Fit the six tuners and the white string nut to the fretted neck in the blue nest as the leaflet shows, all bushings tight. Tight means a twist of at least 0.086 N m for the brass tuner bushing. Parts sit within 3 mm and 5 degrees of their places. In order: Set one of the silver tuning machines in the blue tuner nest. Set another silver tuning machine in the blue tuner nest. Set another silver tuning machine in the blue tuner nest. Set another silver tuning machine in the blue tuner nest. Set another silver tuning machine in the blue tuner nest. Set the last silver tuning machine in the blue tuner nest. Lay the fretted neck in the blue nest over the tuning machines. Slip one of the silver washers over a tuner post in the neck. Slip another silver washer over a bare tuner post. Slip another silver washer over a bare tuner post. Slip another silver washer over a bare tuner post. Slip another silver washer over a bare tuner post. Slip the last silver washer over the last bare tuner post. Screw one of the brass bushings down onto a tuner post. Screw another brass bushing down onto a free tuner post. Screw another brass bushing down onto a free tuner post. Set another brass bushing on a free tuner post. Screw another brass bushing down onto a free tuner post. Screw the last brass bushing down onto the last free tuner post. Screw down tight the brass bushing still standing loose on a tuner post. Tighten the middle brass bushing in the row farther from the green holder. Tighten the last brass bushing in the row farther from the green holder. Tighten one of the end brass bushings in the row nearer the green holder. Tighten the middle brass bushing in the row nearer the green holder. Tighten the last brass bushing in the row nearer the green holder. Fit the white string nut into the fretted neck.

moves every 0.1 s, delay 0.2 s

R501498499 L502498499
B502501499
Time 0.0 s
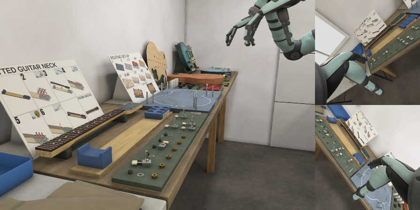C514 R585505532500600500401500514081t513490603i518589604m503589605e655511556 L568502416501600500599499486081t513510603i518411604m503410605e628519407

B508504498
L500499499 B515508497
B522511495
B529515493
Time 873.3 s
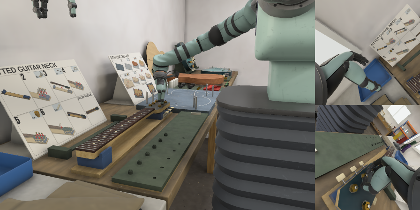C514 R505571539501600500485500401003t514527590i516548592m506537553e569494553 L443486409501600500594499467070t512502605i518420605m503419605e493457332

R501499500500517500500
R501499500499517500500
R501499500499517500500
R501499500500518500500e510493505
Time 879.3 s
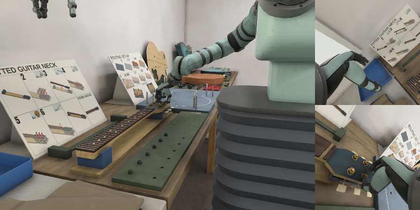C514 R505571541499600500426500568004t512527591i515548592m506538552e588502554 L443486409501600500594499467070t512502605i518420605m503419605e493457332

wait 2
Rt504508497i502492495
Rt500501500i500499500
Rt500499500i500501500
Rt500498500i499502500
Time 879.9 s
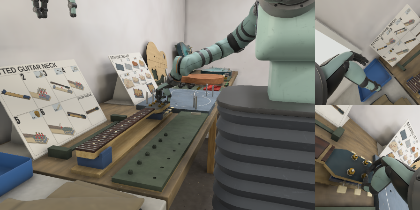C514 R505571541499600500427500569004t512527591i516548592m506538552e587502554 L443486409501600500594499467070t512502605i518420605m503419605e493457332

Rt500497500i499502500
Rt500496501i499503500
Rt500496500i500504500
Rt500498500m500500502
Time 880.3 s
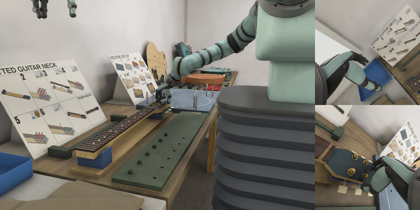C514 R505572541499600500428500569007t512525590i515551593m506538552e587503554 L443486409501600500594499467070t512502605i518420605m503419605e493457332

Rt502501499i500503499m500499505
R501498499t502502500i500501499
Rt502502500m500500505
Rm500500505
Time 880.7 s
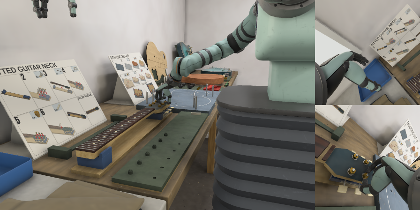C514 R505572541499600500428500569010t513523590i515554592m506537555e587503554 L443486409501600500594499467070t512502605i518420605m503419605e493457332

Rm500500505
hold
hold
hold
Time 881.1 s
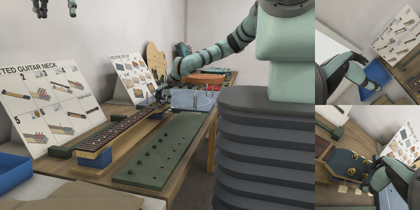C514 R505572541499600500428500569009t514524591i515555592m506537561e587503554 L443486409501600500594499467070t512502605i518420605m503419605e493457332

hold
R500498500
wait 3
R501497499500498500500
R501495499500496500500
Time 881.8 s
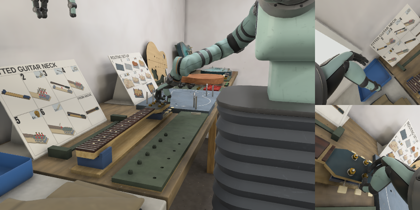C514 R505572541499600500428500569009t514524591i515555592m506537562e587503554 L443486409501600500594499467070t512502605i518420605m503419605e493457332

R501493500500492500500e502489505
R501491500500488500500e503485506
R501491500500485500500e505486506
R502493501500484501500e506486506
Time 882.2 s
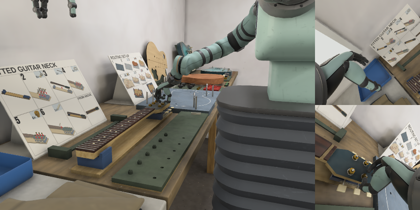C514 R505570541499600500421500562009t514524591i515555592m506537562e588498556 L443486409501600500594499467070t512502605i518420605m503419605e493457332

R502495502500484501500
R501496503500483500500
R502498503500482500500
R502499503499482500500
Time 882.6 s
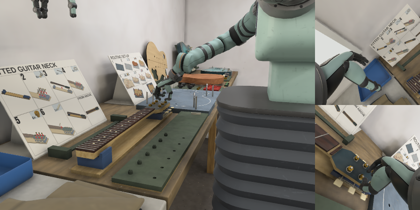C514 R505568541499600500409499541009t514524591i515555592m506537562e591493558 L443486409501600500594499467070t512502605i518420605m503419605e493457332

R502499503499483500500
R502498503500483500500
R502498503500482500500
R502499502500482500500
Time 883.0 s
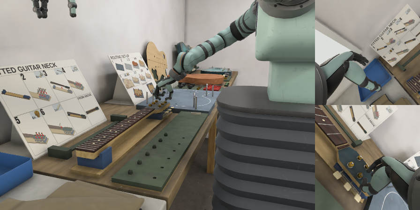C514 R506568543499600499401499514009t514524591i515555592m506537562e591487559 L443486409501600500594499467070t512502605i518420605m503419605e493457332

R502499502500482500500
R502498502500482500500
R502498503500482500500
R502499504500483499500
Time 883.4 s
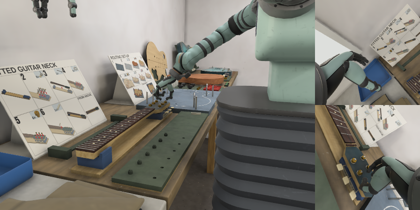C514 R506568544499600499401499483009t514524591i515555592m506537562e588480560 L443486409501600500594499467070t512502605i518420605m503419605e493457332

R501498504501483500500
R502498502500482500500
R503498501500482500500
R502498501500482500500
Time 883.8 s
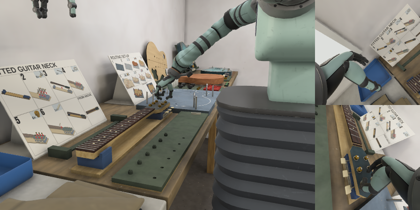C514 R506568546500600500408500461009t514524591i515555592m506537562e586480560 L443486409501600500594499467070t512502605i518420605m503419605e493457332

R502499502500482500500e496512497
R502499503500482500500e494510497
R501498502500482500500e492509497
R502499502500483500500e491509497
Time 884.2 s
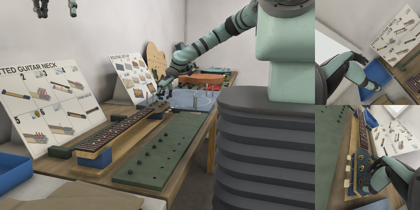C514 R507568547500600500422500437009t514524591i515555592m506537562e586485559 L443486409501600500594499467070t512502605i518420605m503419605e493457332

R502499503500483500500e490508497
R502500502500484500500
R501501501500488500500
R501502500500491500500
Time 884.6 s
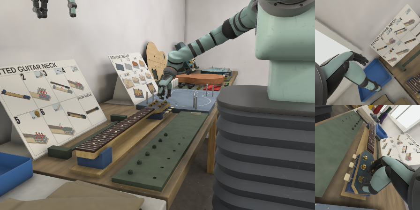C514 R508568548500600499442499418009t514524591i515555592m506537562e582489558 L443487409501600500594499467070t512502605i518420605m503419605e493457332

R501504500500494500500
R501505500501497500500
R501504500
R501502499500500500500
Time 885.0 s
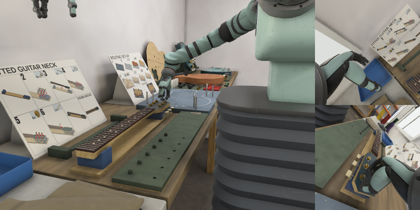C514 R508570549500600499453499412009t514524591i515555592m506537562e579491557 L443486409501600500594499467070t512502605i518420605m503419605e493457332

R501501499
R500501499
hold
hold
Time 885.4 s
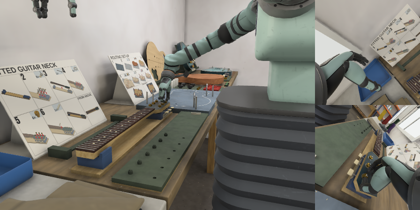C514 R508572549500600499453499412009t514524591i515555592m506537562e579492556 L443486409501600500594499467070t512502605i518420605m503419605e493457332

hold
Rt500504500i500495500
hold
Ri500495500
Rt500498500i500495500
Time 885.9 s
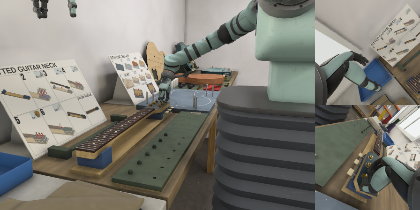C514 R508572549500600499453499412006t514526591i515551592m506537562e579492556 L443486409501600500594499467070t512502605i518420605m503419605e493457332

Ri500495500
Rt501501498i501497498
Rt501509496i502493495m500500498
Rt502514493i503489492m500500497
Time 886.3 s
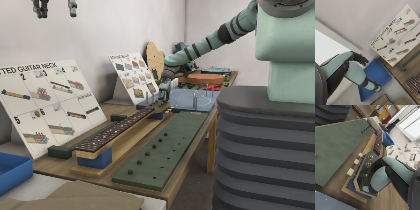C514 R508572549500600499453499412005t514525591i515548592m506537562e579493556 L443486409501600500594499467070t512502605i518420605m503419605e493457332

Rt501514493i502488492
Rt502516493i503486492m500500497
hold
Rm500500497
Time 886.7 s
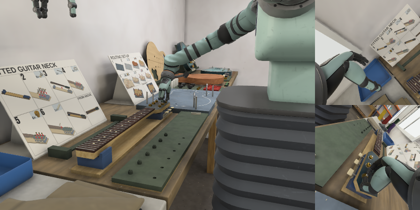C514 R508572549500600499453499412003t515526590i516548591m506537559e579492556 L443486409501600500594499467070t512502605i518420605m503419605e493457332

Ri503486491
R501499499500502500500
R501499500500507500500t502515492m500500498
R501499500500512500500
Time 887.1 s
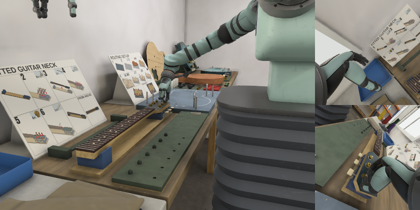C514 R508572549500600499452499412003t515527591i515548592m506537556e579492556 L443486409501600500594499467070t512502605i518420605m503419605e493457332

R501499500500516500500
R502499500500518500500m500500498
R502499500500518500500
R502499500500518500500
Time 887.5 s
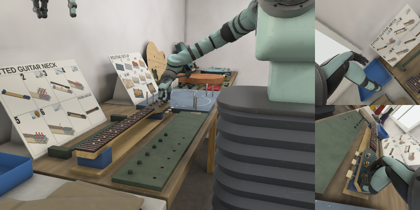C514 R508572549500600499433499425003t514527591i516548592m506537554e584490558 L443486409501600500594499467070t512502605i518420605m503419605e493457332

R502499499500518500500e505489503
R502499499500518500500e503487503
R501499500500518500500e501488503
R501499500500518500500e499486502
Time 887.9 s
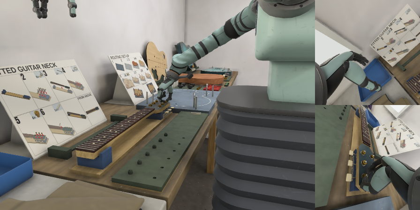C514 R508572549500600499415500447003t514527591i516548592m506537553e586485559 L443486409501600500594499467070t512502605i518420605m503419605e493457332

R502499500500519500500e493482501
R501499500500517500500e487478500
R501500500500513500500e483480500
R502499499500510500500
